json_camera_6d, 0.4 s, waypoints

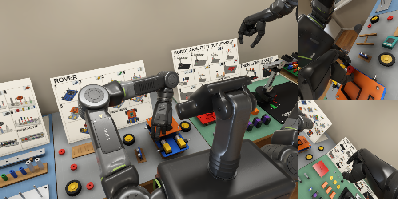R 386 -225 813, -1 77 64, -67 -48 56, 17, tips 15 24 124, 15 69 126, 6 44 74, -10 40 66, -21 40 59. L 32 135 858, -1 77 64, 20 -63 75, 38, tips 15 -20 124, 24 -74 125, 6 -74 125, -10 -41 66, -21 -39 60. Base. Camera 758, 0 -77 -64
{"right": {"position": [0.386, -0.225, 0.813], "rotation": [-0.739, 0.429, -0.520, -0.674, -0.480, 0.562], "gripper": 0.017, "thumb": [0.015, 0.024, 0.124], "index": [0.015, 0.069, 0.126], "middle": [0.006, 0.044, 0.074], "ring": [-0.010, 0.040, 0.066], "little": [-0.021, 0.040, 0.059]}, "left": {"position": [0.032, 0.135, 0.858], "rotation": [-0.979, -0.136, 0.152, 0.204, -0.626, 0.752], "gripper": 0.038, "thumb": [0.015, -0.020, 0.124], "index": [0.024, -0.074, 0.125], "middle": [0.006, -0.074, 0.125], "ring": [-0.010, -0.041, 0.066], "little": [-0.021, -0.039, 0.060]}, "base": [0.000, 0.000, 0.000]}

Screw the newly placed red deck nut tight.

{"right": {"position": [0.386, -0.225, 0.814], "rotation": [-0.739, 0.430, -0.519, -0.674, -0.480, 0.562], "gripper": 0.018, "thumb": [0.016, 0.024, 0.125], "index": [0.015, 0.068, 0.125], "middle": [0.006, 0.044, 0.074], "ring": [-0.010, 0.040, 0.066], "little": [-0.021, 0.039, 0.060]}, "left": {"position": [0.033, 0.135, 0.858], "rotation": [-0.961, 0.176, -0.212, -0.275, -0.618, 0.737], "gripper": 0.039, "thumb": [0.015, -0.021, 0.124], "index": [0.024, -0.074, 0.125], "middle": [0.006, -0.074, 0.125], "ring": [-0.010, -0.041, 0.066], "little": [-0.021, -0.039, 0.060]}, "base": [0.000, 0.000, 0.000]}
